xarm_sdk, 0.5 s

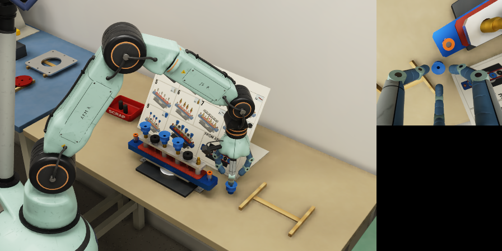R 419 -201 921, -1 1 -100, 68 73 0, 46, tips 0 -31 146, 27 15 146, -27 16 146. Base. Camera -428 -1112 1966, 49 65 -58, 81 -59 2
arm.set_servo_cartesian([419.2, -200.8, 920.6, 179.8, -1.0, 137.2])
arm.set_gripper_position(274)
arm.move_thumb(0.0, -31.0, 146.4)
arm.move_index(26.5, 15.2, 146.1)
arm.move_middle(-27.0, 15.5, 146.2)
base.move(0.0, 0.0, 0.0)

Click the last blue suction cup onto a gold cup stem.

arm.set_servo_cartesian([420.4, -202.2, 902.1, 179.7, -0.5, 136.5])
arm.set_gripper_position(275)
arm.move_thumb(0.0, -30.6, 146.4)
arm.move_index(26.7, 15.2, 146.1)
arm.move_middle(-26.3, 15.0, 146.2)
base.move(0.1, 0.0, 0.0)
